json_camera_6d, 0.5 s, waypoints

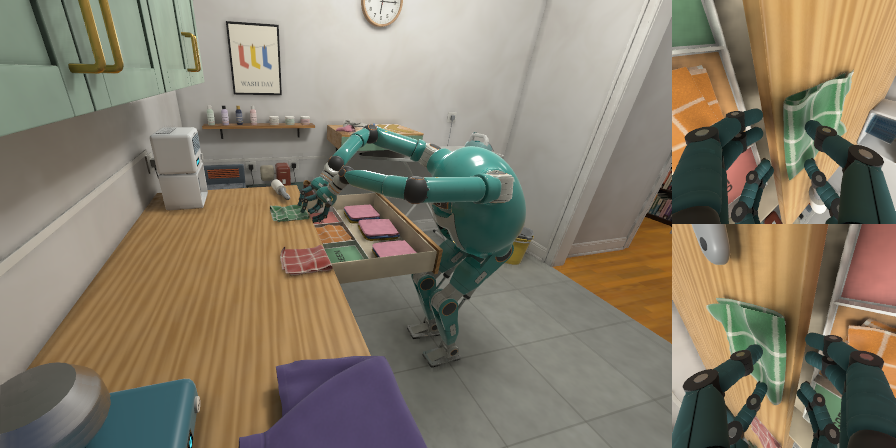R -135 -78 1367, -57 82 3, 69 47 55, 47, tips 0 -33 145, 12 31 147, -12 31 147. L -114 -42 1300, -67 66 35, -74 -55 -38, 46, tips 0 32 146, 12 -31 147, -12 -31 147. Base. Camera 1433, 3 -90 -44
{"right": {"position": [-0.135, -0.078, 1.367], "rotation": [-0.436, -0.338, 0.834, 0.692, 0.466, 0.551], "gripper": 0.047, "thumb": [0.000, -0.033, 0.145], "index": [0.012, 0.031, 0.147], "middle": [-0.012, 0.031, 0.147]}, "left": {"position": [-0.114, -0.042, 1.300], "rotation": [0.061, 0.514, -0.855, -0.739, -0.553, -0.385], "gripper": 0.046, "thumb": [0.000, 0.032, 0.146], "index": [0.012, -0.031, 0.147], "middle": [-0.012, -0.031, 0.147]}, "base": [0.000, 0.000, 0.000]}

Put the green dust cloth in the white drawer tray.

{"right": {"position": [-0.135, -0.067, 1.373], "rotation": [-0.435, -0.339, 0.834, 0.693, 0.466, 0.551], "gripper": 0.046, "thumb": [0.000, -0.033, 0.145], "index": [0.012, 0.031, 0.147], "middle": [-0.012, 0.031, 0.147]}, "left": {"position": [-0.114, -0.031, 1.305], "rotation": [0.062, 0.514, -0.856, -0.739, -0.553, -0.386], "gripper": 0.046, "thumb": [0.000, 0.032, 0.146], "index": [0.012, -0.031, 0.147], "middle": [-0.012, -0.031, 0.147]}, "base": [0.000, 0.000, 0.000]}
